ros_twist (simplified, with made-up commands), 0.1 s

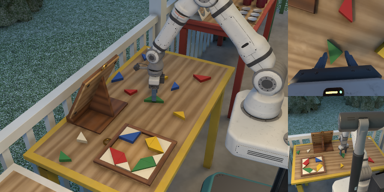R 542 -50 32, 0 0 -100, 23 -97 0, 57. Base. Camera 142 1140 960, 29 -75 -60, -94 -35 -1

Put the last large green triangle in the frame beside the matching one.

twist: {linear: {x: 0.000, y: -0.001, z: -0.025}, angular: {x: 0.00, y: 0.00, z: 0.00}}
gripper: {position: 0.056}
cmd_vel: {linear: {x: 0.000, y: 0.000}, angular: {z: 0.00}}
